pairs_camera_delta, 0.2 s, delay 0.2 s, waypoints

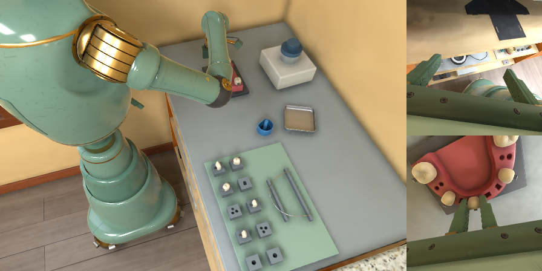R 42 -251 1185, 1 57 82, 13 81 -57, 20. L -248 -166 1296, 74 52 43, -16 75 -64, 110. Base. Camera 1787, -1 -56 -83

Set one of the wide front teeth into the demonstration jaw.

R: position x=+0 y=+1 z=+1 rotation rx=+0.0 ry=-0.3 rz=+0.2 grip=+12 | L: position x=+0 y=+0 z=+0 rotation rx=-0.3 ry=+0.2 rz=+0.2 | base forward=+0 left=+0 turn_left=+0.0
